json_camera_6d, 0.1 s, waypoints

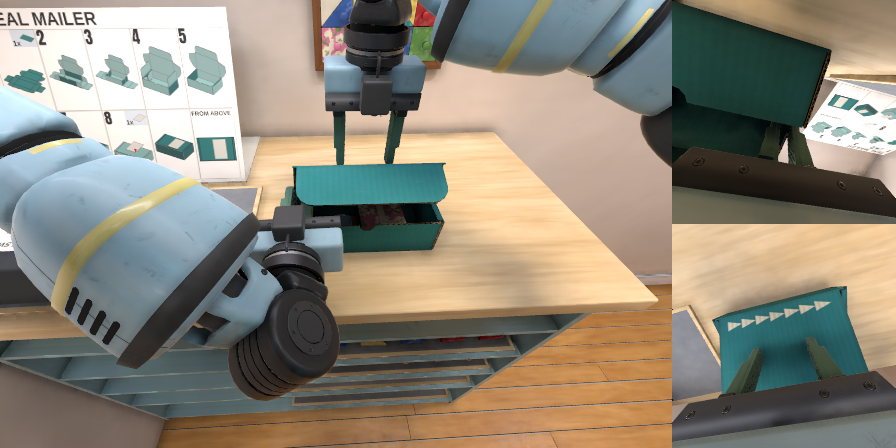R 42 -100 382, 0 70 72, 100 -2 3, 60. L -54 -39 374, -5 -67 74, -100 5 -2, 12. Base. Head -3 46. Camera 1180, 0 -70 -72
{"right": {"position": [0.042, -0.100, 0.382], "rotation": [-0.033, -0.718, 0.695, 0.999, -0.021, 0.027], "gripper": 0.060}, "left": {"position": [-0.054, -0.039, 0.374], "rotation": [0.024, 0.740, 0.672, -0.998, 0.053, -0.022], "gripper": 0.012}, "base": [0.000, 0.000, 0.000], "head": [-0.051, 0.800]}

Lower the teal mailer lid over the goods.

{"right": {"position": [0.042, -0.099, 0.382], "rotation": [-0.032, -0.717, 0.696, 0.999, -0.019, 0.026], "gripper": 0.060}, "left": {"position": [-0.054, -0.039, 0.374], "rotation": [0.029, 0.737, 0.676, -0.998, 0.058, -0.020], "gripper": 0.018}, "base": [0.000, 0.001, 0.000], "head": [-0.042, 0.796]}
